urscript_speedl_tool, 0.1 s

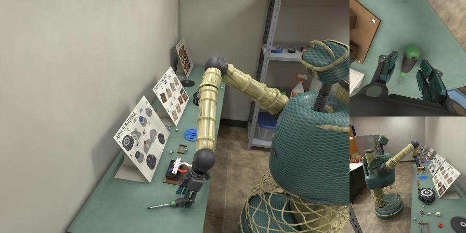R 24 846 662, -35 93 -6, 16 0 -99, 57. Base. Camera 885, -1 53 84, 100 2 0

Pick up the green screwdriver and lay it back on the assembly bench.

speedl(in_tool([-0.040, 0.001, -0.138, 0.00, 0.00, 0.00]), a=5)
rq_move(118)
set_base([0.000, 0.000, 0.00])
